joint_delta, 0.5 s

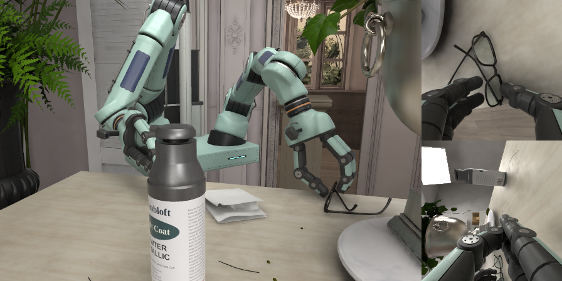R joints -30 41 -76 133 -11 -93 -120, 651 -411 111, 98 6 -17, -17 -1 -99, 0, tips 0 21 173, 15 23 191, -15 23 191. L joints -31 72 -4 36 -61 79 37, 827 -65 32, 44 18 -88, -82 -32 -47, 26, tips 0 24 176, 15 -24 178, -15 -24 178. Torso joints 426. Camera 1300 -670 294, -84 50 -22, 52 86 0

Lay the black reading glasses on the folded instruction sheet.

Rt500524478i500496499m500496500 L500500500500500499500484t500492500i500510500m500508500
